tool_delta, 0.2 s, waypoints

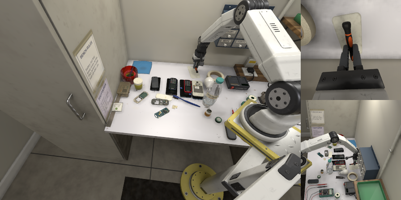R 317 620 774, 0 100 0, -100 0 -2, 9. Camera 679, 0 79 61, 100 0 0

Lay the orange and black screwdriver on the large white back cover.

R500500507500500500491
